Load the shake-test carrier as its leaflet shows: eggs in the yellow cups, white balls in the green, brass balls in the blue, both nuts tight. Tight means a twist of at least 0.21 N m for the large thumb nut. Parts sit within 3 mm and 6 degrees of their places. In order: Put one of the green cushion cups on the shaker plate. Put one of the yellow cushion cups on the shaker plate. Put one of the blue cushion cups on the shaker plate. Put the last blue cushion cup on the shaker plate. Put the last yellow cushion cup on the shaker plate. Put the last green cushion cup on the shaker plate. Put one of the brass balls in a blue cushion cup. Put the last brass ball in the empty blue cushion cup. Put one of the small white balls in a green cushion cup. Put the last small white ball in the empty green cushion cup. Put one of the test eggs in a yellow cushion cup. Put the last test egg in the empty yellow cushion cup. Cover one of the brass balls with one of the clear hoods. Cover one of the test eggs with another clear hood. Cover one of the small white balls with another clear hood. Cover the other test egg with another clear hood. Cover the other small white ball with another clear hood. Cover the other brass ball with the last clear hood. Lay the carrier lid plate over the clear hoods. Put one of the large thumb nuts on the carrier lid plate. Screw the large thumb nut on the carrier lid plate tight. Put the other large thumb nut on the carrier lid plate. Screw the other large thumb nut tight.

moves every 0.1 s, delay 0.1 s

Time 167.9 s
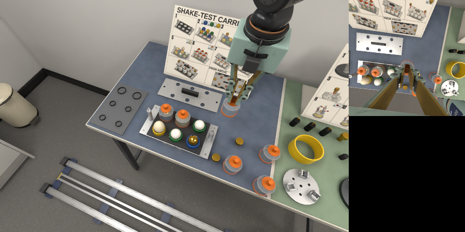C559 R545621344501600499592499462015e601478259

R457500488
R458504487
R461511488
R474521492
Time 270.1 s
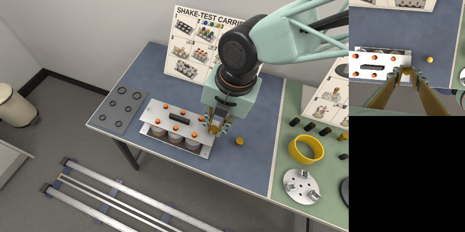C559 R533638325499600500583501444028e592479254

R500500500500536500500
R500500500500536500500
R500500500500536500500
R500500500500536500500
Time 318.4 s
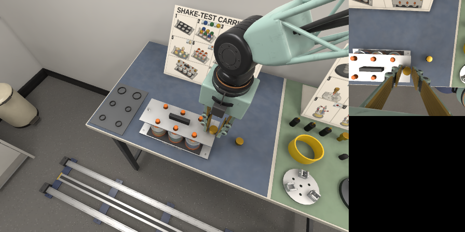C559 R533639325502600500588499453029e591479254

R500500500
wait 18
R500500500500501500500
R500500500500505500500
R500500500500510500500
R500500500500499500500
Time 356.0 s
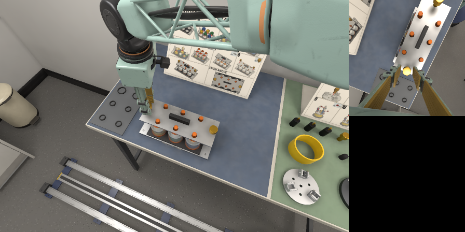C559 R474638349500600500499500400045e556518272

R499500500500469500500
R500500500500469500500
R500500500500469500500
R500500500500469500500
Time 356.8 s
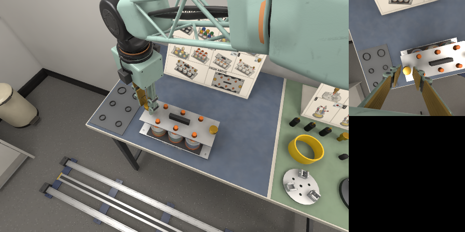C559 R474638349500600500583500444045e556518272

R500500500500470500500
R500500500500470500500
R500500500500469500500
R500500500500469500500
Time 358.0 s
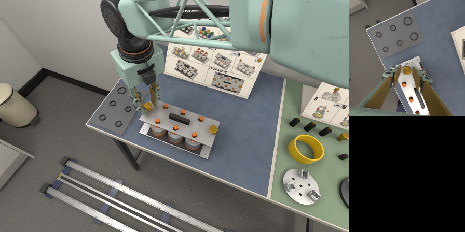C559 R474638349500600500573500568045e556518272

R500500500500470500500
R500500500500470500500
R500500500500469500500
R500500500500474500500
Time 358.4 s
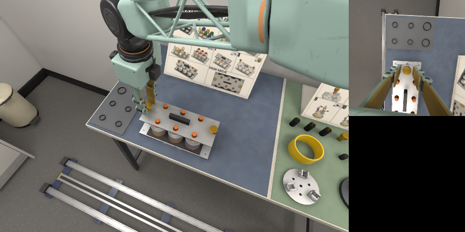C559 R474638349500600500535500594045e556518272

R500500500500486500500
hold
hold
hold
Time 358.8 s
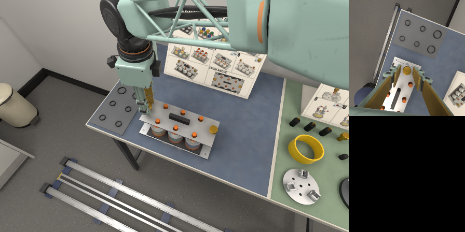C559 R474638349500600500517500598045e556518272

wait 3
R499500501500500500460
R499500501500500500460
R500500500500500500460
R501500499500500500460
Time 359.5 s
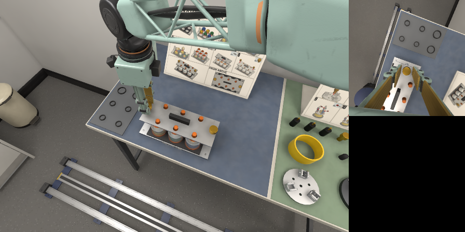C559 R474638349500600500518500598030e556519272

hold
hold
R500500500
hold
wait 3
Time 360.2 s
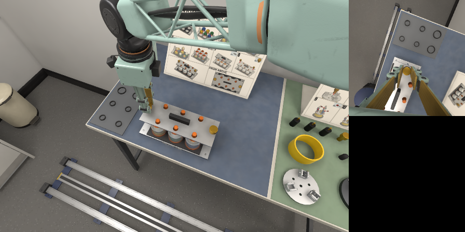C559 R474638349500600500517500598028e556519272

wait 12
R500500500500506500500
R500500500500520500500
R500500501500531500500
R500500501500535500500
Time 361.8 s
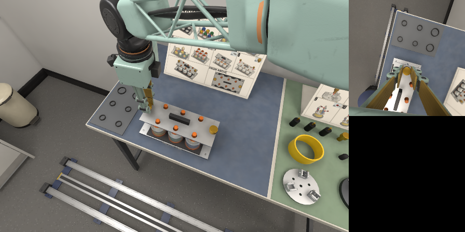C559 R474638349500600500542500591028e556518272

R500500501500536500500
R500500500500536500500
R500500500500536500500
R500500500500536500500
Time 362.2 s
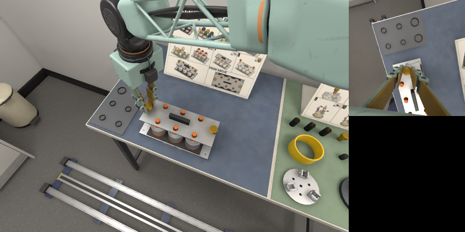C559 R474638349500600500583500556028e556518272

R501500500500536500500
R501500500500536500500
R501500500500536500500
R500500500500536500500
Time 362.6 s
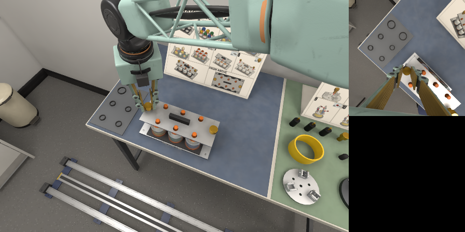C559 R474638349500600500599500511028e556518272

R500500500500536500500
R500500500499536500500
R500500500500536500500
R500500500500536500500
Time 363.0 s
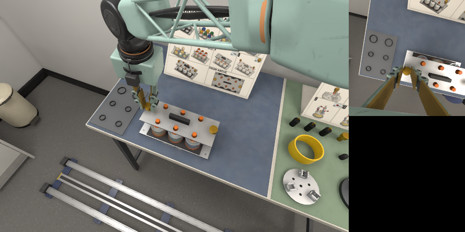C559 R474638349500600500591500458028e556518272

R500500500500536500500
R500500500500536500500
R500500500500536500500
R500500500500536500500
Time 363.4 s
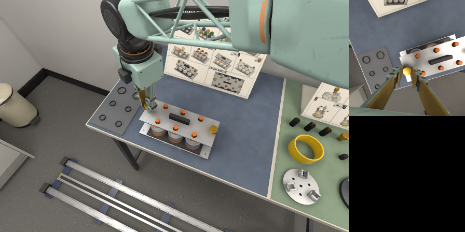C559 R474638349500600500556500417028e556518272

R500500500500536500500
R500500500500536500500
R500500500500536500500
R500500500500532500500
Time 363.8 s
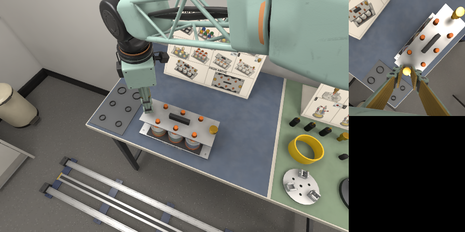C559 R474638349500600500498500400028e556518271

R500500500500518500500
hold
hold
R500500500500500500516
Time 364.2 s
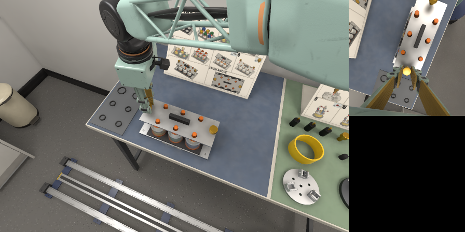C559 R474638349500600500482500402028e556518271

hold
hold
hold
hold
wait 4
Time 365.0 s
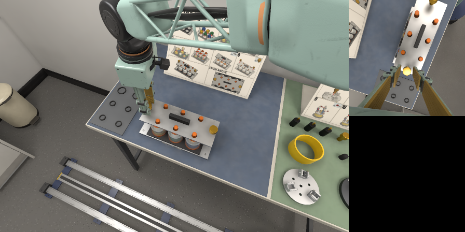C559 R474638349500600500482500402045e556518271

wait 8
R500500500500496500500
R500500500500485500500
R500500500500474500500
R500500500500469500500
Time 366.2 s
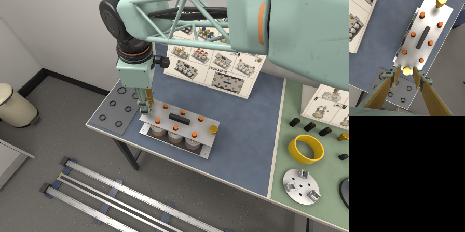C559 R474638349500600500509500400045e556518271

R499500500500469500500
R499500500500469500500
R500500500500469500500
R500500500500469500500
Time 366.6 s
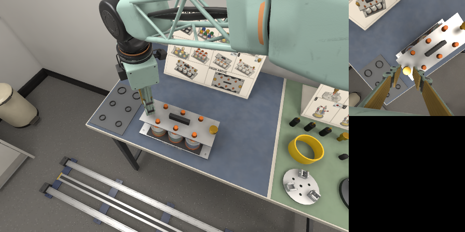C559 R474638349500600500553500415045e556518271

R500500500500470500500
R500500500500470500500
R501500500500469500500
R500500500500469500500
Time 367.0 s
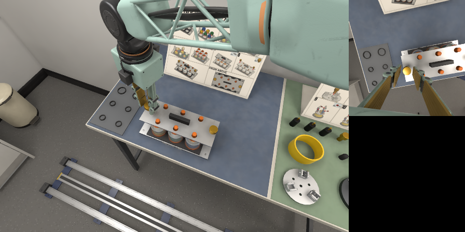C559 R474638349500600500586500448045e556517271

R500500500500470500500
R500500500500470500500
R501500500500469500500
R500500500500469500500
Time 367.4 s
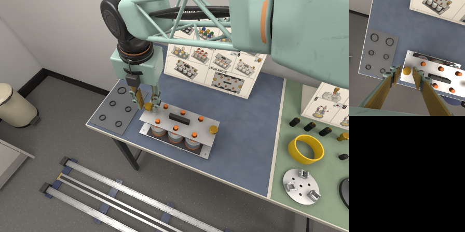C559 R474638349500600500600500492045e556517271

R500500500500469500500
R500500500500470500500
R500501500500470500500
R500500500500469500500
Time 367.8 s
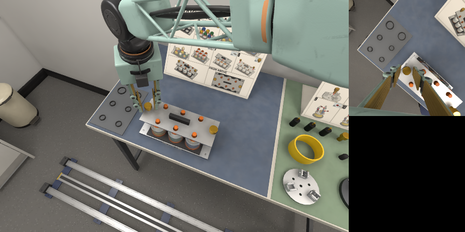C559 R474638349499600500595501532045e556517272

R500500500500469500500
R500500500500469500500
R500500500500469500500
R500500500500470500500
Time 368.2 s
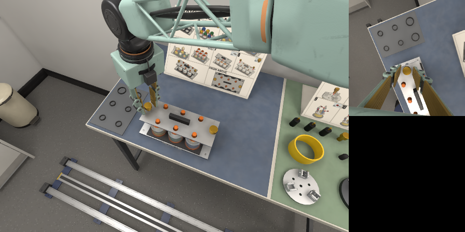C559 R474638349499600500570501572045e556518272

R500500500500470500500
R500500500500469500500
R500500500500469500500
R500499500500473500500
